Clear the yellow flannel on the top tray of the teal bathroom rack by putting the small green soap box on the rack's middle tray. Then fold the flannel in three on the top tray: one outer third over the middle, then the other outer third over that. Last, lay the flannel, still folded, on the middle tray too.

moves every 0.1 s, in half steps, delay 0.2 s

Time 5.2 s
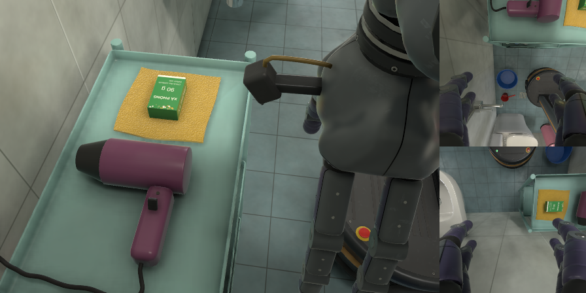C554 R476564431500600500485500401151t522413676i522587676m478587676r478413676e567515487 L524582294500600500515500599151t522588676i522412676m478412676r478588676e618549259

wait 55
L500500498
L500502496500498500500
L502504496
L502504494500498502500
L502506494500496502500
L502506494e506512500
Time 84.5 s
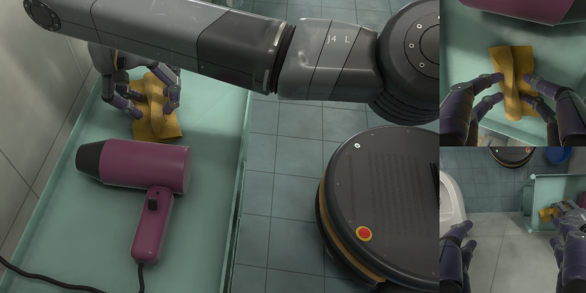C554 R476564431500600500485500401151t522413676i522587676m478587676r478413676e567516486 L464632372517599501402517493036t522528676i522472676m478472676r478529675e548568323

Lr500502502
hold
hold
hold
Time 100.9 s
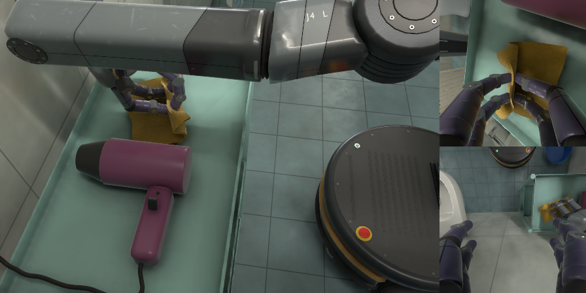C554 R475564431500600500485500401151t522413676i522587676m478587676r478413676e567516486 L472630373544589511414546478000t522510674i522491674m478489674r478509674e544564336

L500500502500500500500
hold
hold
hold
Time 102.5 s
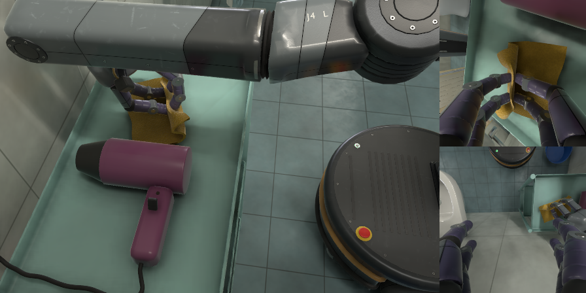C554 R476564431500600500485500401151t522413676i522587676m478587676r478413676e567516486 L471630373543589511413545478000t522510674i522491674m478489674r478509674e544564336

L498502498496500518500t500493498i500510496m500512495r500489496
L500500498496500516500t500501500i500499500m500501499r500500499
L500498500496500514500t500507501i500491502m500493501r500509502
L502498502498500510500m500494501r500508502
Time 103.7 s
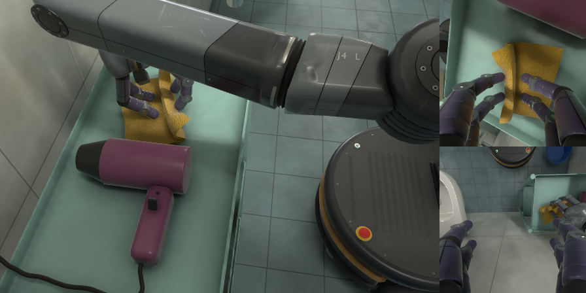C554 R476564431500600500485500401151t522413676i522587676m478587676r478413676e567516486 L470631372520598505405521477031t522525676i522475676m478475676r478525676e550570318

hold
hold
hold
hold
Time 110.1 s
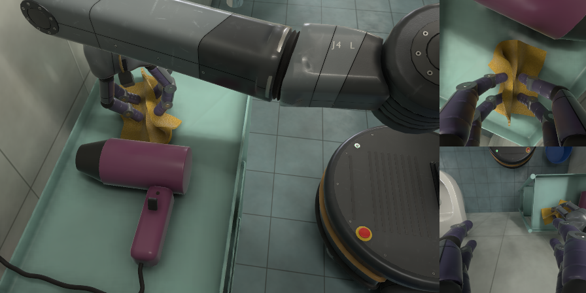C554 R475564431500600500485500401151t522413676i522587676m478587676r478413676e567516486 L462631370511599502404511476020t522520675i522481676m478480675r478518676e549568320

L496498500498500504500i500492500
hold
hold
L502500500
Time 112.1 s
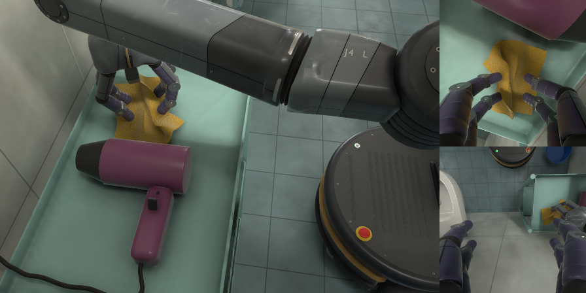C554 R476564431500600500485500401151t522413676i522587676m478587676r478413676e567516486 L461630370503600501403503476040t522530676i522470676m478470676r478530676e550568316

hold
hold
hold
hold
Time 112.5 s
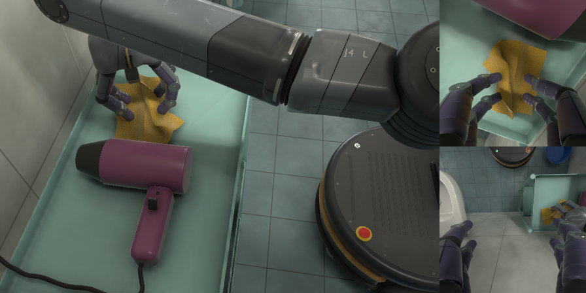C554 R476564431500600500485500401151t522413676i522587676m478587676r478413676e567516486 L461630370503600501403503476040t522530676i522470676m478470676r478530676e550568316

hold
hold
hold
hold
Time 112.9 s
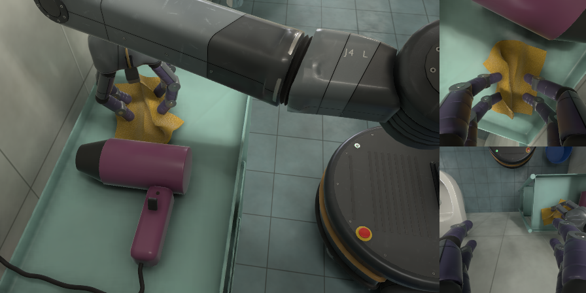C554 R476564431500600500485500401151t522413676i522587676m478587676r478413676e567516486 L461630370503600501403503476040t522530676i522470676m478470676r478530676e550568316

hold
hold
hold
hold
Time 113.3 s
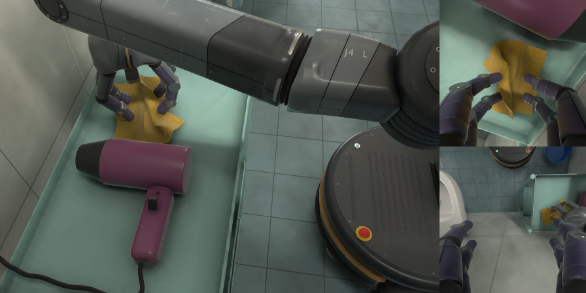C554 R476564431500600500485500401151t522413676i522587676m478587676r478413676e567516486 L461630370503600501403503476040t522530676i522470676m478470676r478530676e550568316

hold
hold
hold
hold
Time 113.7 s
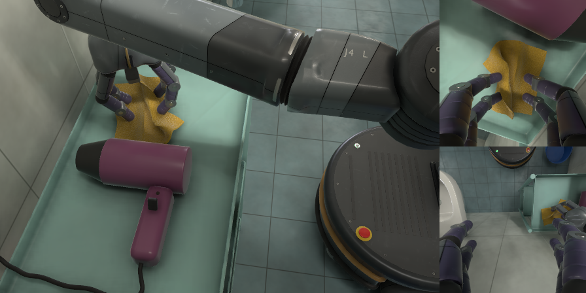C554 R476564431500600500485500401151t522413676i522587676m478587676r478413676e567516486 L461630370503600501403503476040t522530676i522470676m478470676r478530676e550568316

hold
hold
hold
hold
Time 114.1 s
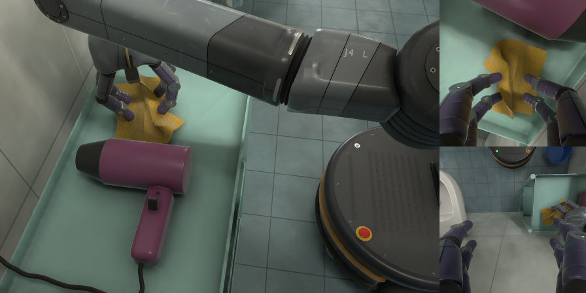C554 R476564431500600500485500401151t522413676i522587676m478587676r478413676e567516486 L461630370503600501403503476040t522530676i522470676m478470676r478530676e550568316

L492480494500500504500
L484460488500500506500
L488442486
L500438488498500502500t500502500i500498500m500498500r500502500
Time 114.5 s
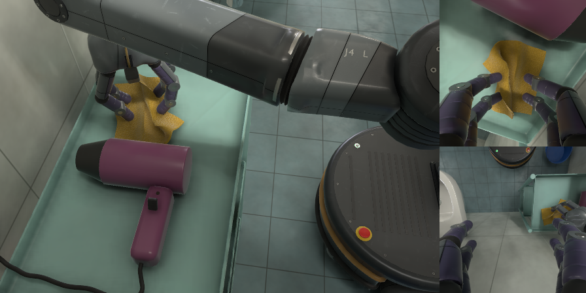C554 R475564431500600500485500401151t522413676i522587676m478587676r478413676e567516486 L460629370502600501403502476040t522530676i522470676m478470676r478530676e550568316

L520446492
L540458495m500498500
L546474497
L540486499
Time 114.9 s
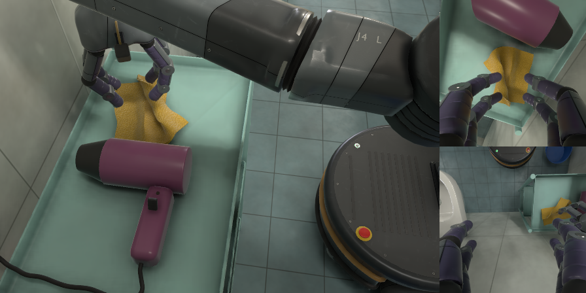C554 R475564431500600500485500401151t522413676i522587676m478587676r478413676e567516486 L460617367500600500403500476043t522531676i522469676m478469676r478531676e550563312

L522496500
L506498500
hold
hold
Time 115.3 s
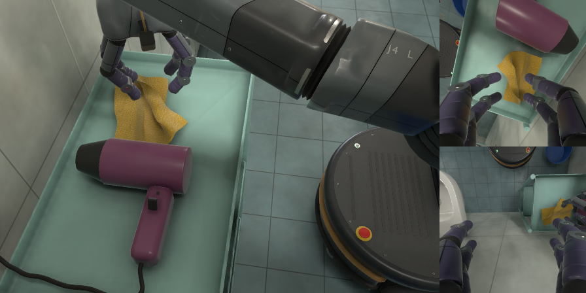C554 R476564431500600500485500401151t522413676i522587676m478587676r478413676e567516486 L468613367499600500403499476044t522532676i522468676m478468676r478532676e554564306

L502500500
hold
hold
hold
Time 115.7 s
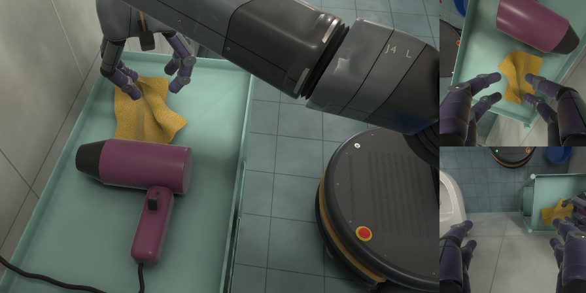C554 R475564431500600500485500401151t522413676i522587676m478587676r478413676e567516486 L468613367500600500403500476044t522532676i522468676m478468676r478532676e554564306

hold
hold
hold
hold
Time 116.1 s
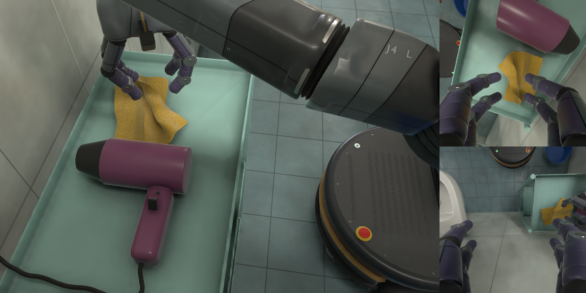C554 R475564431500600500485500401151t522413676i522587676m478587676r478413676e567516486 L468613367500600500403500476044t522532676i522468676m478468676r478532676e554564306

hold
hold
hold
hold
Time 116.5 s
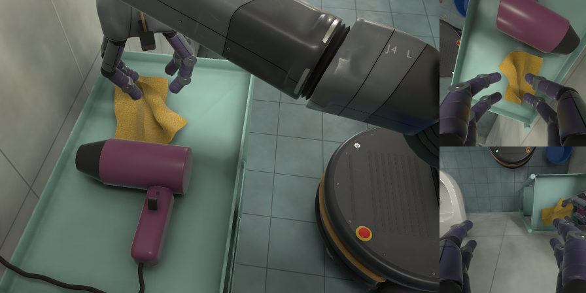C554 R476564431500600500485500401151t522413676i522587676m478587676r478413676e567516486 L468613367500600500403500476044t522532676i522468676m478468676r478532676e554564306

hold
hold
hold
hold
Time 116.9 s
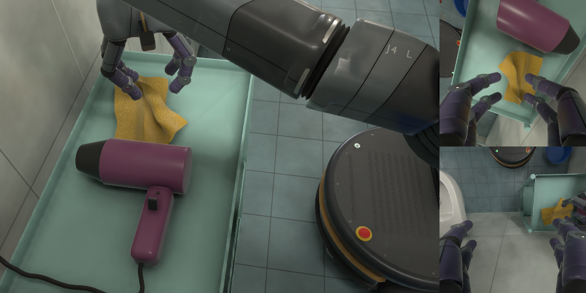C554 R476564431500600500485500401151t522413676i522587676m478587676r478413676e567516486 L468613367500600500403500476044t522532676i522468676m478468676r478532676e554564306

hold
hold
hold
hold
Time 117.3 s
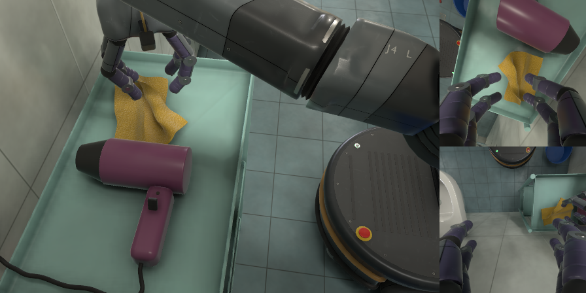C554 R476564431500600500485500401151t522413676i522587676m478587676r478413676e567516486 L468613367500600500403500476044t522532676i522468676m478468676r478532676e554564306

hold
hold
hold
hold
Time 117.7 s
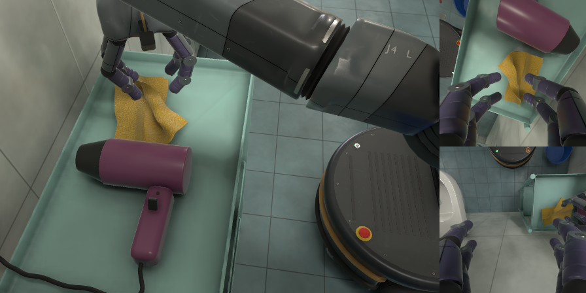C554 R476564431500600500485500401151t522413676i522587676m478587676r478413676e567516486 L468613367500600500403500476044t522532676i522468676m478468676r478532676e554564306

hold
hold
hold
hold
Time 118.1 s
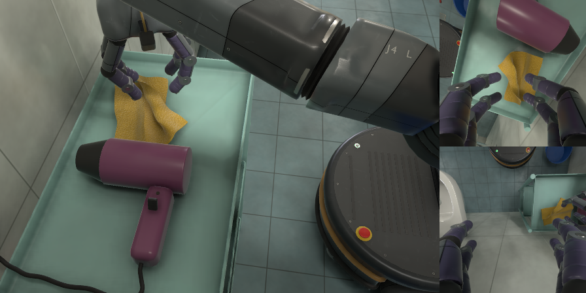C554 R476564431500600500485500401151t522413676i522587676m478587676r478413676e567516486 L468613367500600500403500476044t522532676i522468676m478468676r478532676e554564306

hold
hold
hold
hold
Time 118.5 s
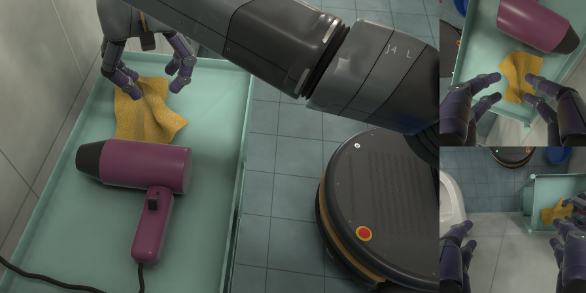C554 R476564431500600500485500401151t522413676i522587676m478587676r478413676e567516486 L468613367500600500403500476044t522532676i522468676m478468676r478532676e554564306

hold
hold
hold
hold
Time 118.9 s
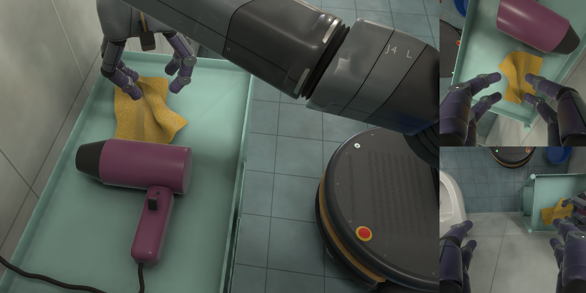C554 R476564431500600500485500401151t522413676i522587676m478587676r478413676e567516486 L468613367500600500403500476044t522532676i522468676m478468676r478532676e554564306

hold
hold
hold
hold
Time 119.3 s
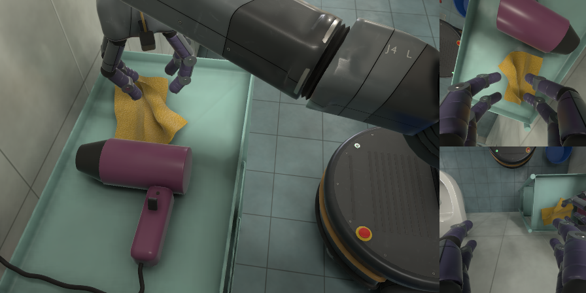C554 R476564431500600500485500401151t522413676i522587676m478587676r478413676e567516486 L468613367500600500403500476044t522532676i522468676m478468676r478532676e554564306

hold
hold
hold
hold
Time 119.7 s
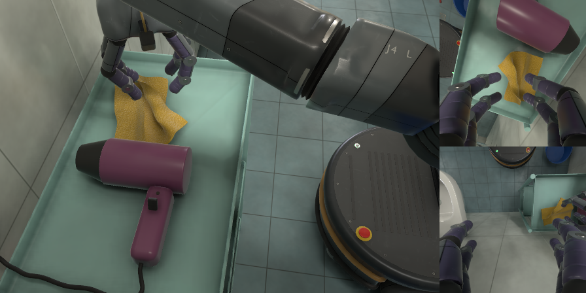C554 R476564431500600500485500401151t522413676i522587676m478587676r478413676e567516486 L468613367500600500403500476044t522532676i522468676m478468676r478532676e554564306

L498502506500492502500t500499500i500502500m500502500r500498500
L494506512498486504500t500498500i500504499m500504499r500496499
L492510516496480504500t500493498i500512497m500512497r500488497
L490510518496476504500t500498499i500503499m500503499r500497499
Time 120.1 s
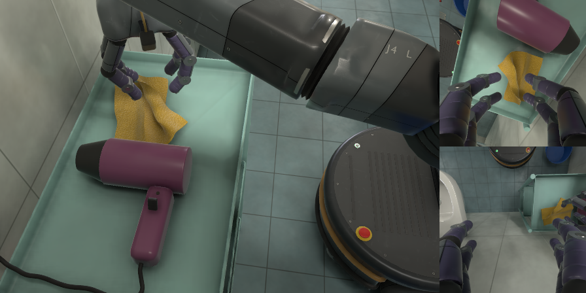C554 R476564431500600500485500401151t522413676i522587676m478587676r478413676e567516486 L468613367499600500404499474044t522532676i522468676m478468676r478532676e554564306

L490510520496474506500t500494499i500509498m500509498r500491498
L490510520496474508500t500502502i500496502m500496502r500504502
L490510520496474508500
L490510520498474506500t500503501r500506502
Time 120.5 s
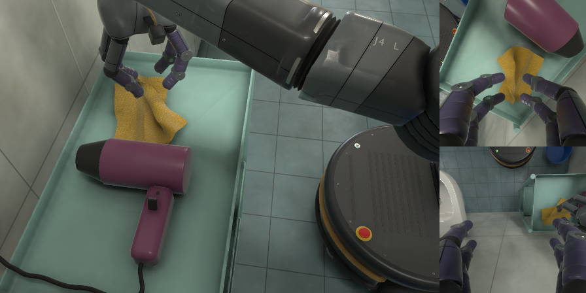C554 R475564431500600500485500401151t522413676i522587676m478587676r478413676e567516486 L466615371496600497410495457032t522527675i522476674m478476674r478524674e552565309

L490510520498474506500
L490512520496474506500
L490510518496476506500i500499500m500499500
L492508518496478506500
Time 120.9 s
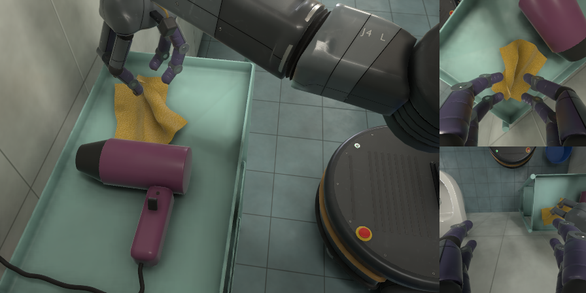C554 R476564431500600500485500401151t522413676i522587676m478587676r478413676e567516486 L464618375493600494420490440037t522528676i522472676m478472676r478528676e551565313

L494506514496482504500
L494506512498486504500
hold
hold
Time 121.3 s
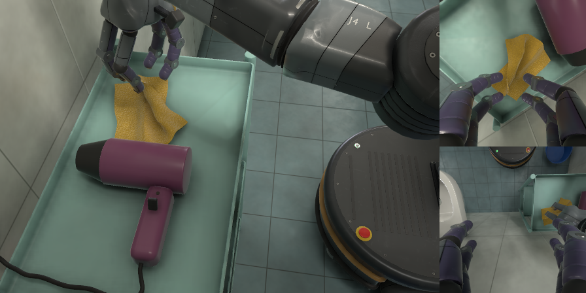C554 R476564431500600500485500401151t522413676i522587676m478587676r478413676e567516486 L462620379490599489432485428038t522528676i522472676m478472676r478528676e549566318

L502500498500500500500
L502500500
hold
hold
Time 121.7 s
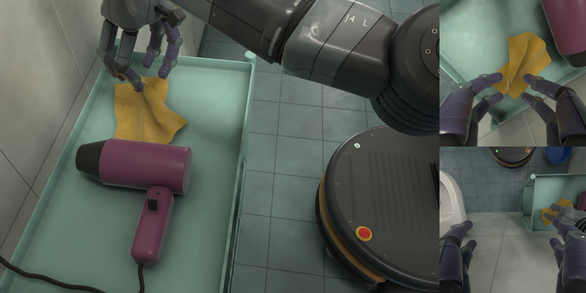C554 R476564431500600500485500401151t522413676i522587676m478587676r478413676e567516486 L461620379490599488434484426038t522528676i522472676m478472676r478528676e549566318

hold
hold
hold
hold
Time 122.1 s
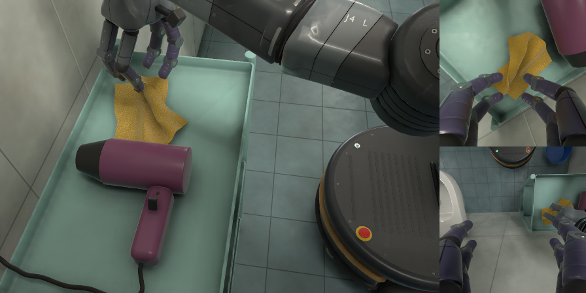C554 R475564431500600500485500401151t522413676i522587676m478587676r478413676e567516486 L461620380490599488434484426038t522528676i522472676m478472676r478528676e549566319

hold
hold
hold
hold
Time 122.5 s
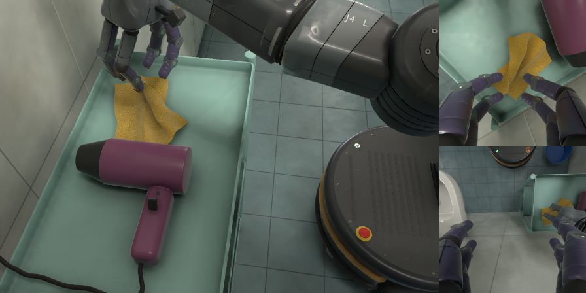C554 R476564431500600500485500401151t522413676i522587676m478587676r478413676e567516486 L461620380490599488434484426038t522528676i522472676m478472676r478528676e549566319

hold
hold
hold
hold
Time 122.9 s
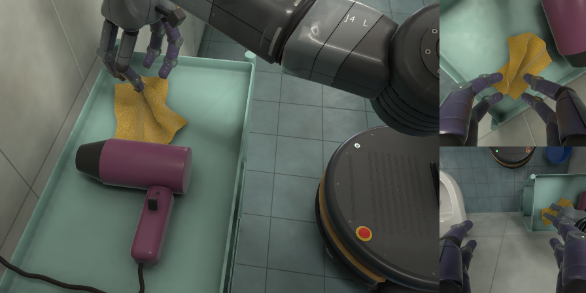C554 R476564431500600500485500401151t522413676i522587676m478587676r478413676e567516486 L461620380490599488434484426038t522528676i522472676m478472676r478528676e549566319

hold
hold
hold
hold
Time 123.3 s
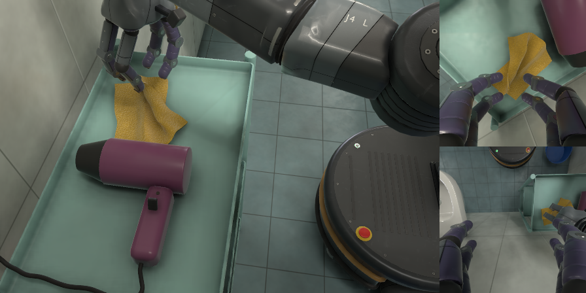C554 R476564431500600500485500401151t522413676i522587676m478587676r478413676e567516486 L461620380490599488434484426038t522528676i522472676m478472676r478528676e549566319

hold
hold
hold
hold
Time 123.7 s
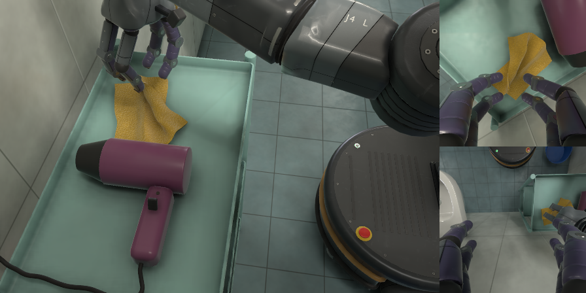C554 R476564431500600500485500401151t522413676i522587676m478587676r478413676e567516486 L461620380490599488434484426038t522528676i522472676m478472676r478528676e549566319

hold
hold
hold
hold
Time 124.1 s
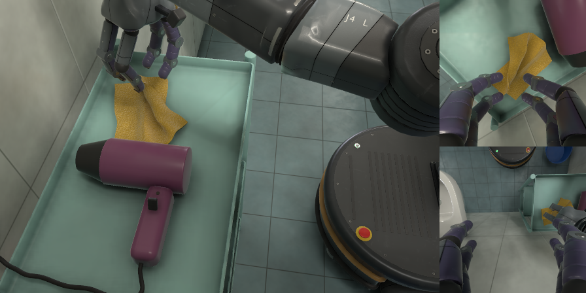C554 R476564431500600500485500401151t522413676i522587676m478587676r478413676e567516486 L461620380490599488434484426038t522528676i522472676m478472676r478528676e549566319

hold
hold
hold
hold
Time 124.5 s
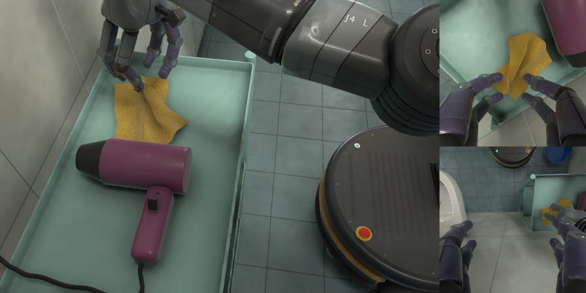C554 R476564431500600500485500401151t522413676i522587676m478587676r478413676e567516486 L461620380490599488434484426038t522528676i522472676m478472676r478528676e549566319

hold
hold
hold
hold
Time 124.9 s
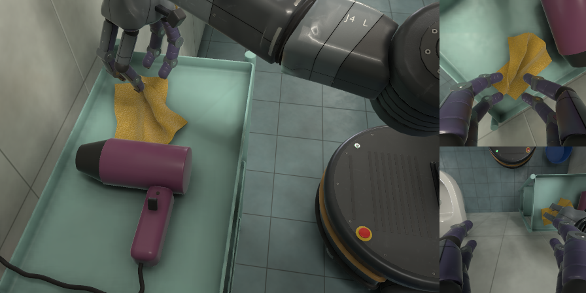C554 R476564431500600500485500401151t522413676i522587676m478587676r478413676e567516486 L461620380490599488434484426038t522528676i522472676m478472676r478528676e549566319

hold
L500502500500506500500
L502504498498512502500
L504506498498514502500
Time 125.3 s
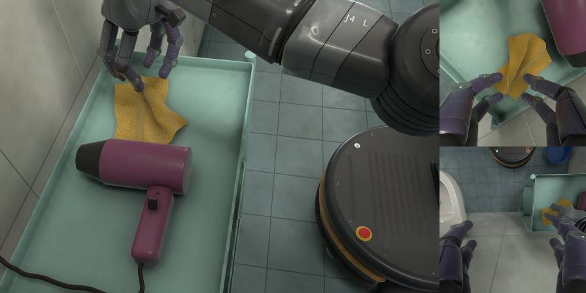C554 R476564431500600500485500401151t522413676i522587676m478587676r478413676e567516486 L461620380490599488434484426038t522528676i522472676m478472676r478528676e549566319

L504506498498516502500
L504506500498516502500
L502506500498516502500
L502508500498516502500
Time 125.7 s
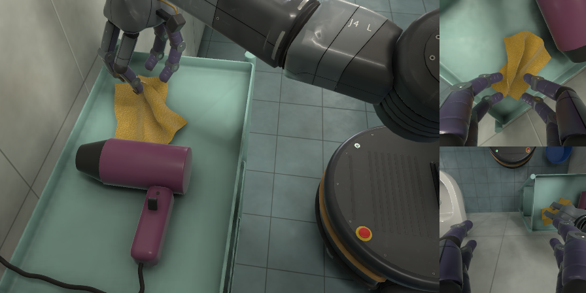C554 R476564431500600500485500401151t522413676i522587676m478587676r478413676e567516486 L462622379487598488427483434038t522528676i522472676m478472676r478528676e549566317

L504510498498514502500
L504514498498514502500
L504516500498514502500
L502522500500510502500
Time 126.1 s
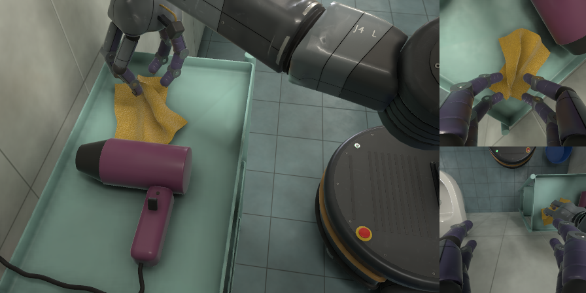C554 R476564431500600500485500401151t522413676i522587676m478587676r478413676e567516486 L462623379484598488420480443038t522528676i522472676m478472676r478528676e550567315

L500524500500504502500i500501500m500501500r500499500
L500516500498500504500t500496499i500506498m500506498r500494498
L500504500496500506500t500497500i500504500m500504500r500496500
L500500500496500506500t500496499i500505499m500505499r500495499
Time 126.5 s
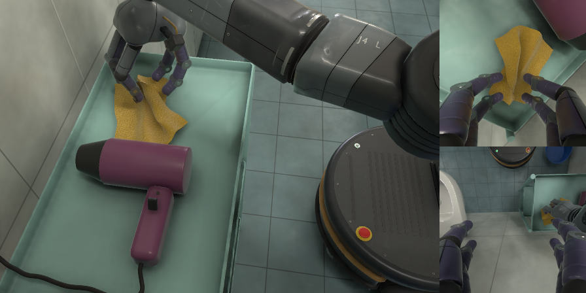C554 R476564431500600500485500401151t522413676i522587676m478587676r478413676e567516486 L462628379482598489417479449038t522528676i522472676m478472676r478528676e551568313

L500500500498500504500t500491497i500512496m500512496r500487496
L500500498498500504500t500499500i500501500m500501500r500499500
L500500498498500504500t500494498i500509497m500509497r500491497e504508498
Lt500502502i500496503m500496503r500505503
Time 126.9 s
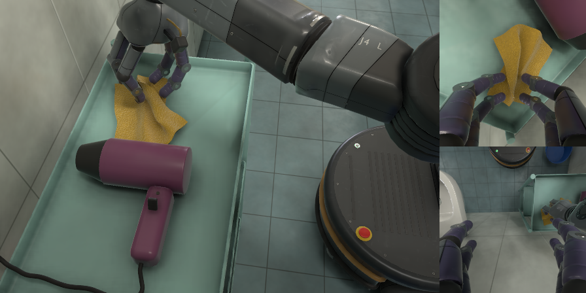C554 R476564431500600500485500401151t522413676i522587676m478587676r478413676e567516486 L462629379478597487418474449025t522523675i522478675m478479675r478521675e552569313

Lt500498500i500503500m500503500r500496500
Lt500493498i500511497m500510497r500489497
Lt500501501i500497501m500497501r500503501
hold
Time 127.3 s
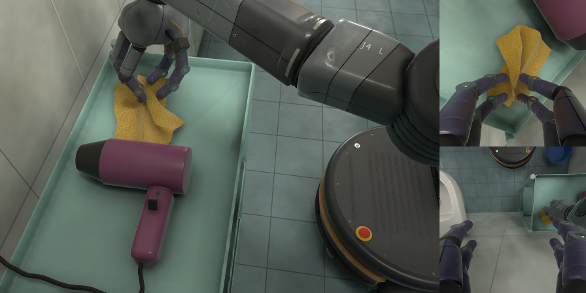C554 R476564431500600500485500401151t522413676i522587676m478587676r478413676e567516486 L462629379476596486418473450020t522521675i522481675m478481675r478519675e552570312

hold
hold
hold
hold
